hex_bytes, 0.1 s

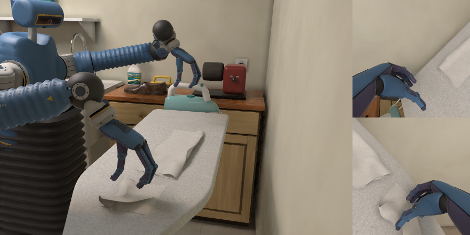R -113 365 699, -3 100 1, 98 3 -22, 57, tips 15 4 143, 23 75 143, 6 78 142, -10 79 138. L 33 243 1301, -2 100 0, -97 -2 24, 50, tips 15 -9 144, 23 -74 142, 6 -74 142, -11 -74 137. Camera 1294, 0 29 96, 100 -2 0

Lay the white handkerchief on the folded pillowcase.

7FE80F7EF8008008007248008008008008008008008008008008008008027FC803800800800927800800800800800800800800800800800800
